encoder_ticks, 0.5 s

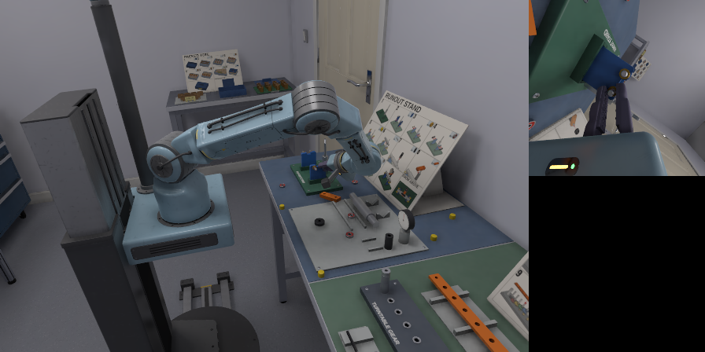R joints 31 66 43 96 0 71 -97, 524 119 78, -39 81 -43, -71 3 71, 13. Torso joints 537. Base. Camera 165 -891 611, 13 88 -46, 98 -19 -8
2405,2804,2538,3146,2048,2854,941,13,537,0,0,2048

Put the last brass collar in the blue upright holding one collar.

2405,2805,2538,3145,2048,2854,940,28,537,0,0,2048
